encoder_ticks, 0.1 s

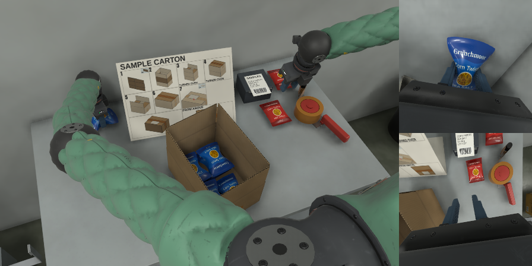R joints 90 54 -111 125 -118 69 78, 661 -218 282, 26 0 -97, 0 -100 0, 31. L joints 67 27 -96 39 -91 63 114, 984 382 16, 0 0 -100, 98 18 0, 41. Torso joints 864. Base. Camera 22 385 1110, 55 -25 -80, -39 -92 2
3073,2662,790,3466,708,2837,2933,31,2809,2350,961,2489,1009,2770,3344,41,864,0,0,2048

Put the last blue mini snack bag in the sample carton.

3073,2662,790,3466,708,2837,2933,31,2809,2349,961,2489,1009,2770,3343,39,864,0,0,2048
